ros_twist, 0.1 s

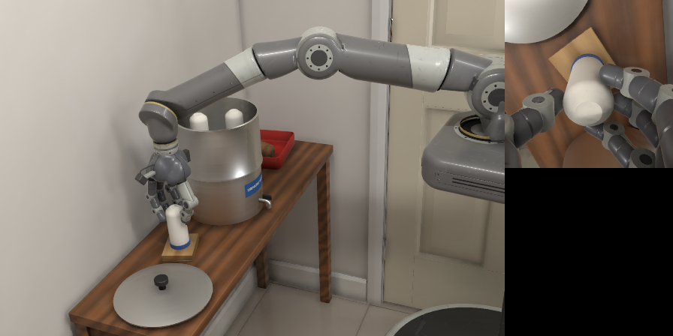R 728 345 779, -1 0 -100, 98 -19 -1, 44, tips 0 -35 176, 30 19 178, 0 32 178, -30 6 176. Base. Camera -245 1401 1640, 50 -73 -47, -84 -53 -7

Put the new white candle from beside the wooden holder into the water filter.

twist: {linear: {x: 0.000, y: 0.001, z: 0.039}, angular: {x: 0.00, y: 0.00, z: 0.00}}
gripper: {position: 0.029}
thumb: {thumb_x: 0.000, thumb_y: 0.000, thumb_z: 0.000}
index: {index_x: 0.000, index_y: 0.000, index_z: 0.000}
middle: {middle_x: 0.000, middle_y: 0.000, middle_z: 0.000}
ring: {ring_x: 0.000, ring_y: 0.010, ring_z: -0.004}
cmd_vel: {linear: {x: 0.000, y: 0.000}, angular: {z: 0.00}}
